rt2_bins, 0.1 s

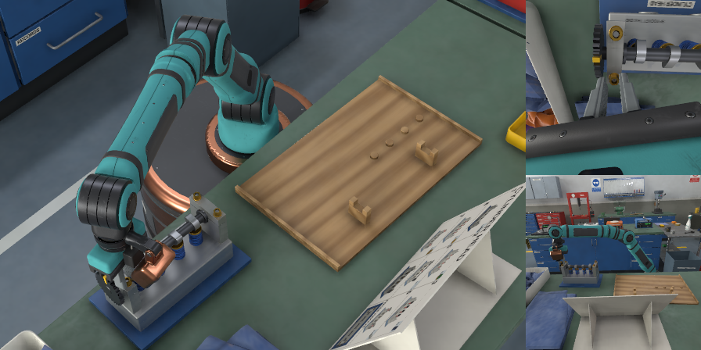R 245 -861 176, 0 -1 -100, 9 100 -1, 18. Camera 888 -1549 1533, -29 57 -77, 90 43 -2

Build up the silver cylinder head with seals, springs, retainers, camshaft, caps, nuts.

0 128 128 128 128 128 170 212
